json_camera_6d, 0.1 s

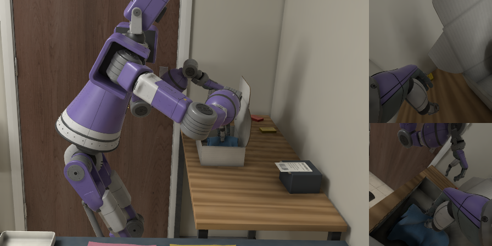R 148 57 1852, 3 94 34, -10 -33 94, 2, tips 15 33 125, 24 49 125, 4 51 126, -12 48 122. L 159 -70 2086, 15 93 35, -98 18 -6, 42, tips 15 -19 125, 21 -75 126, 4 -75 125, -13 -76 121. Base. Camera 748, 6 -94 -33
{"right": {"position": [0.148, 0.057, 1.852], "rotation": [-0.995, 0.057, -0.082, -0.096, -0.332, 0.938], "gripper": 0.002, "thumb": [0.015, 0.033, 0.125], "index": [0.024, 0.049, 0.125], "middle": [0.004, 0.051, 0.126], "ring": [-0.012, 0.048, 0.122]}, "left": {"position": [0.159, -0.070, 2.086], "rotation": [0.119, 0.333, -0.935, -0.982, 0.180, -0.061], "gripper": 0.042, "thumb": [0.015, -0.019, 0.125], "index": [0.021, -0.075, 0.126], "middle": [0.004, -0.075, 0.125], "ring": [-0.013, -0.076, 0.121]}, "base": [0.000, 0.000, 0.000]}

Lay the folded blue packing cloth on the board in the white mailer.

{"right": {"position": [0.147, 0.061, 1.864], "rotation": [-0.995, 0.059, -0.081, -0.096, -0.333, 0.938], "gripper": 0.000, "thumb": [0.017, 0.055, 0.117], "index": [0.020, 0.038, 0.121], "middle": [0.005, 0.044, 0.123], "ring": [-0.012, 0.048, 0.122]}, "left": {"position": [0.159, -0.070, 2.086], "rotation": [0.119, 0.333, -0.935, -0.982, 0.180, -0.060], "gripper": 0.042, "thumb": [0.015, -0.019, 0.125], "index": [0.021, -0.075, 0.125], "middle": [0.004, -0.075, 0.125], "ring": [-0.013, -0.076, 0.121]}, "base": [0.000, 0.000, 0.000]}
